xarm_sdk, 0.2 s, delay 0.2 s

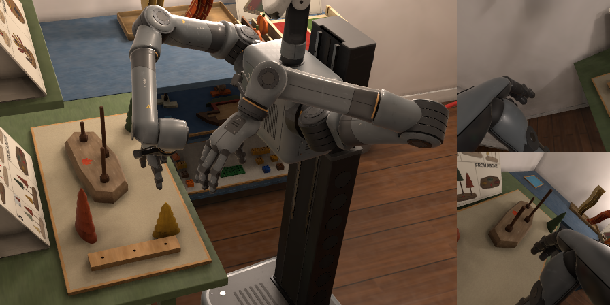R 448 -12 181, 0 0 -100, -6 -100 0, 83, tips 17 -3 123, 28 96 125, 6 97 124, -13 40 66. L 416 315 417, 0 0 -100, -96 -28 0, 96, tips 17 13 122, 29 -106 123, 6 -107 125, -18 -107 121. Camera 964 1304 1297, -40 -70 -59, -89 46 5
right.set_servo_cartesian([447.6, -12.3, 180.5, 179.7, 0.0, -3.6])
right.set_gripper_position(736)
right.move_thumb(16.8, -3.1, 123.3)
right.move_index(28.1, 96.5, 124.9)
right.move_middle(5.6, 96.7, 124.4)
right.move_ring(-13.1, 40.0, 66.2)
left.set_servo_cartesian([416.1, 314.9, 417.2, -179.9, 0.2, -73.7])
left.set_gripper_position(850)
left.move_thumb(16.9, 12.6, 122.0)
left.move_index(29.1, -106.0, 123.5)
left.move_middle(5.6, -106.9, 124.6)
left.move_ring(-18.0, -107.0, 121.0)

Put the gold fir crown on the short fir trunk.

right.set_servo_cartesian([441.2, 42.7, 143.3, 180.2, -0.2, -2.9])
right.move_thumb(16.9, -3.0, 123.4)
right.move_index(27.7, 96.7, 124.8)
right.move_middle(5.6, 97.0, 124.4)
right.move_ring(-13.4, 40.0, 65.5)
left.set_servo_cartesian([416.1, 314.4, 417.2, -179.9, 0.1, -73.8])
